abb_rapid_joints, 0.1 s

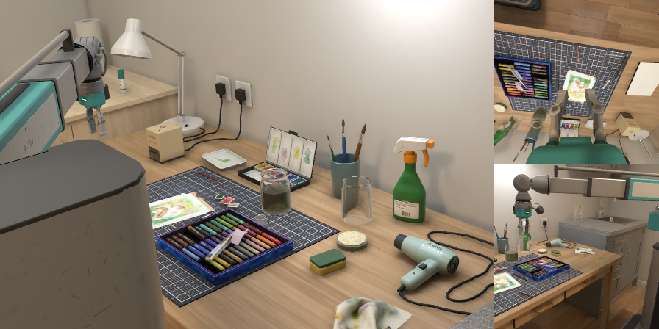R joints 36 148 138 0 -90 43, 669 -452 306, 0 0 -100, 98 19 0, 26. Torso joints 761. Camera -814 168 826, 75 -54 -38, -61 -79 -7
MoveAbsJ [36.1,148.3,138.3,0.0,-90.0,42.6], vmax, fine, tool0;
g_MoveTo 26.2;
Set_torso [761.2];

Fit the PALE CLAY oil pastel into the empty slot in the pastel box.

Set_torso [735.3];
